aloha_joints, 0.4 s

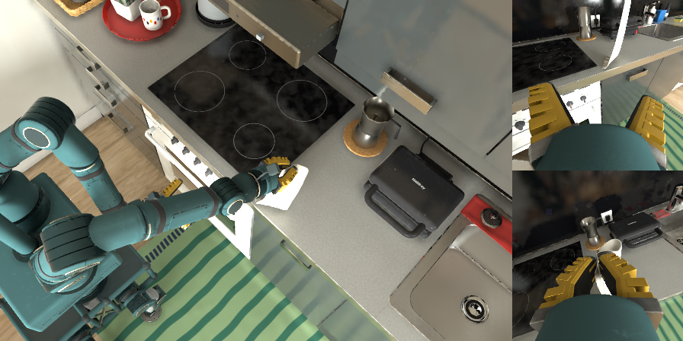R joints 9 6 -13 109 149 10 16, 611 -429 1215, 92 -16 -35, -20 -97 -9, 1. L joints -54 56 4 126 36 -72 148, 416 -235 992, 87 -43 -24, -48 -86 -20, 87. Torso joints 98. Camera 170 -710 2226, 34 30 -89, 71 -71 3
[-0.936, 0.980, 0.071, 2.205, 0.631, -1.262, 2.575, 1.00, 0.150, 0.106, -0.225, 1.894, 2.592, 0.176, 0.279, 0.01, 0.098]

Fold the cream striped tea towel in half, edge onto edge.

[-0.935, 1.022, 0.094, 2.184, 0.639, -1.324, 2.646, 1.00, -0.339, 0.067, -0.655, 1.922, 2.900, 0.140, -0.038, 0.01, 0.098]
